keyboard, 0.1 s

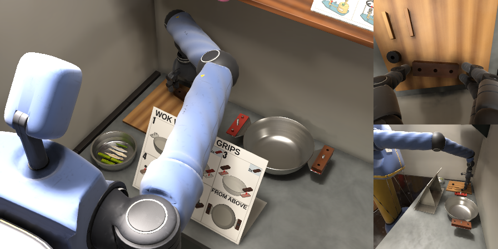R -24 1512 1573, 0 100 0, -70 0 71, 121, tips 0 -72 177, 15 71 178, -15 70 178. Base. Camera 1549, -1 73 68, 100 1 0

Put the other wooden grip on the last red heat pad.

> d1 f1
